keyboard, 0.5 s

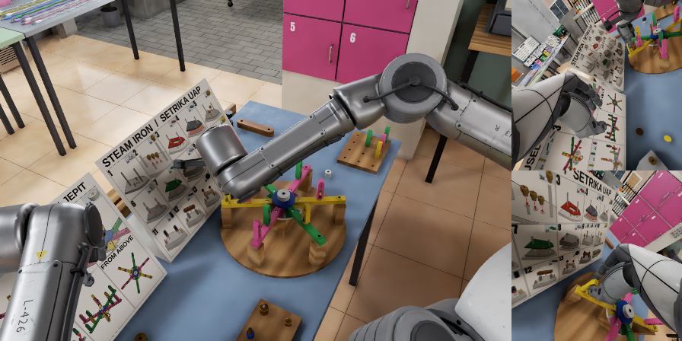R -83 654 701, 1 100 4, 5 -4 100, 2, tips 16 37 134, 18 63 136, 7 48 68, -11 47 60. L -288 560 405, 0 100 0, 7 0 -100, 32, tips 15 -27 134, 25 -75 135, 7 -75 135, -11 -44 71. Base. Camera 804, -1 66 76, 100 2 0

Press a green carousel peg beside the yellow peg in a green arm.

R> r18 w1 z7 thumb -2 -6 1 index -1 7 0 middle 0 -3 8 ring 0 -4 9 L> x1
